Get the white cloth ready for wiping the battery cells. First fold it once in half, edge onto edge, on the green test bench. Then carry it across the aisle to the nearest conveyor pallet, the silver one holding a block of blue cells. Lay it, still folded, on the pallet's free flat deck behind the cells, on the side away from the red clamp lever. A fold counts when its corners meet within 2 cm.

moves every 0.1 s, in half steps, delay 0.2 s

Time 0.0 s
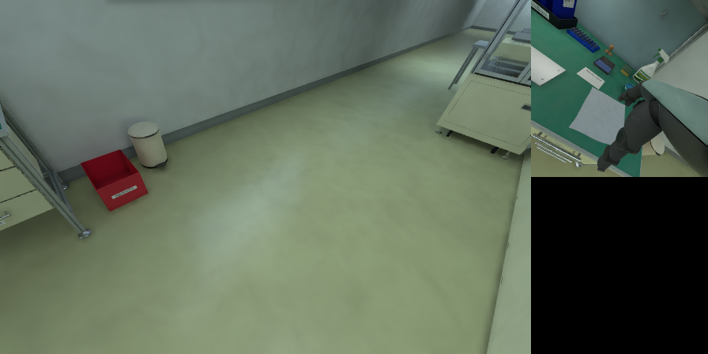C543 R168596423500600500429500571096t515488623i526605624m505606625r484606622l460602603e213563344

hold
B499497503
B498490509
B497480518
B496470527
B494461535
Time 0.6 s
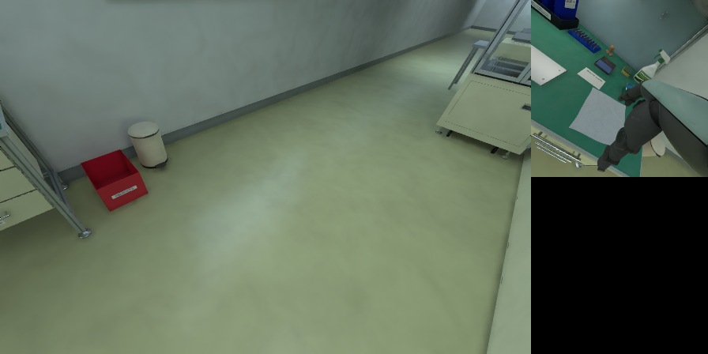C543 R168596423500600500428500570096t515488623i526605624m505606625r484606622l460602603e214563344

B493454542
B492448548
B492442553
B492438556
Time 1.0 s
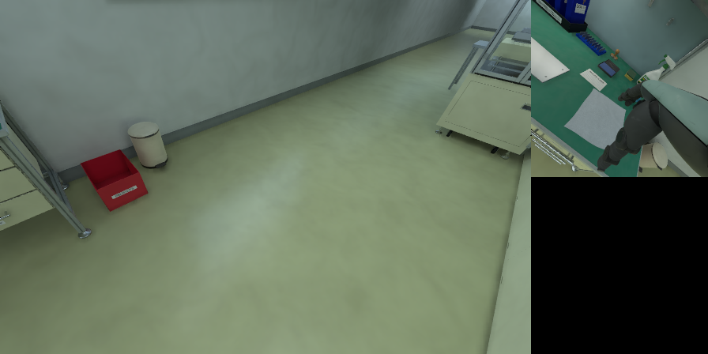C543 R168596428500600500421500561096t515488623i526605624m505606625r484606622l460602603e221563354

B492435559
B491434560
B491435559
B492438557
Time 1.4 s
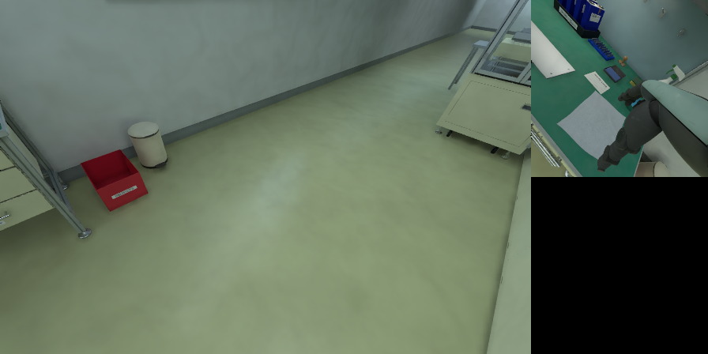C543 R166596436500600500411500546096t515488623i526605624m505606625r484606622l460602603e232563372

B493442553
B493447549
B493453543
B494460536
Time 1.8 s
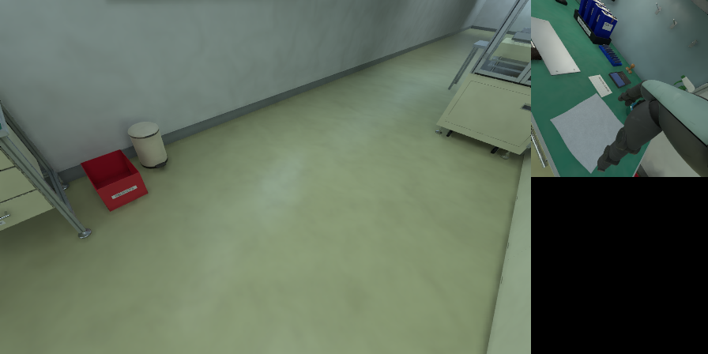C543 R164596443500600500404500530096t515488623i526605624m505606625r484606622l460602603e240563392

B495468529
B495478521
B496489512
hold
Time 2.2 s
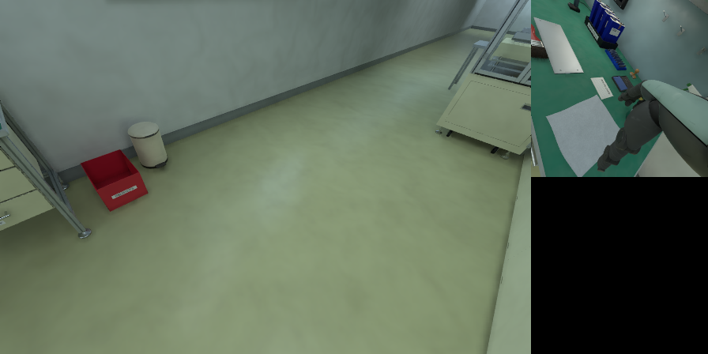C543 R162596447500600500402500519096t515488623i526605624m505606625r484606622l460602603e243563406

hold
hold
hold
hold
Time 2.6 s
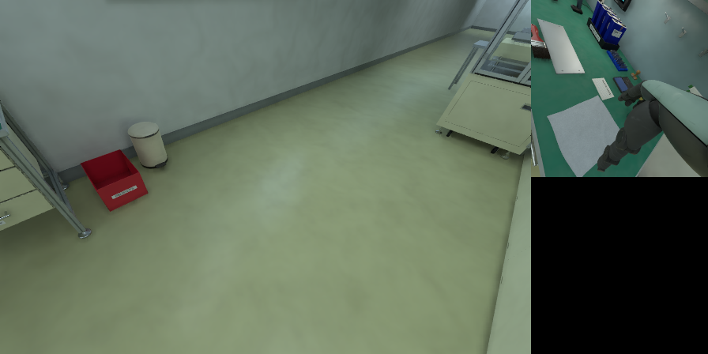C543 R162596447500600500402500518096t515488623i526605624m505606625r484606622l460602603e244563407

R489504480500512504500t500502501i500498501m500497500r500497500l500498501
R481508461502524508500t500506501i499494501m500494500r501494500l501496502
R480510453502524508500t500509501i499491501m500491500r501491500l501494503
R483504463502522506500t500510501i499490500m500490500r501490500l501494503
R485504469502520506500t500510500i499491500m500489500r501490500l501494503
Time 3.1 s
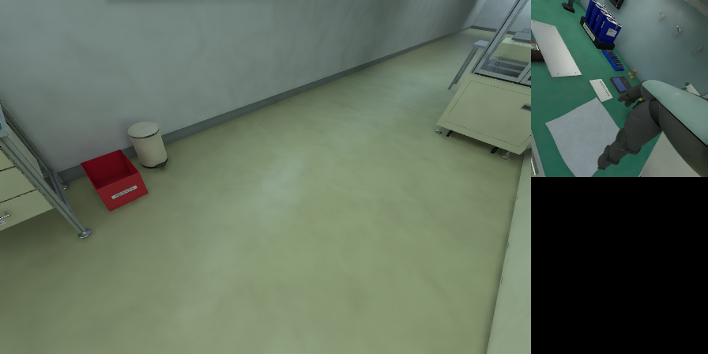C543 R160596444498600500403498524096t515489624i526604625m505604625r484604622l461601604e246567401

R487504470504518506500t500510500i499491500m500489500r501490500l502493503
R491504472504516506500t500511500i499490500m500489500r501490500l502492502
R489504474502514506500t500511500i499489500m500490500r501490500l502491501
R491504476502514504500t500511500i499489500m500490500r501489500l502491500
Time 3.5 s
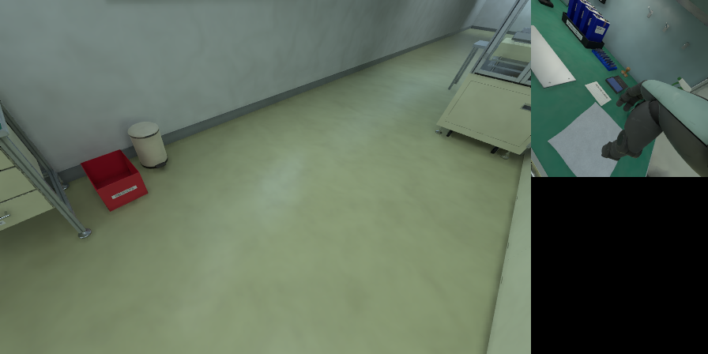C543 R156598436493600503409493541070t515504625i524589626m505589625r485590622l463592608e251572387

R489504474504516504500t500510500i499490500m500490500r501489500l502491500
R489506472504516504500t500509500i500495500m500495500r500495500l502490500
R489508472504516504500t500502500i499494500m500495500r500495500l501495500
R493506480504514502500t500503500i500496500m500496500r500496500l501495500
